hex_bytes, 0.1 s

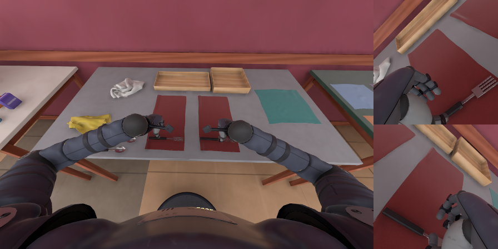R 163 532 320, 0 100 0, 7 0 100, 15, tips 17 26 107, 17 68 108, 6 44 74, -10 40 66, -22 39 60. L -132 512 326, 0 100 0, -13 0 -99, 33, tips 15 -22 125, 21 -72 126, 4 -69 125, -13 -70 121, -27 -72 109. Base. Head 0 54. Camera 585, 0 81 58, 100 0 0

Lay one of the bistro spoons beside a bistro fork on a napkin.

800800800800800800D7C8008008008008008008008008008008008008008008008008008008008008006A17FF8907F47E57777EF80D86272980D89D72E8278BE778800800800800800
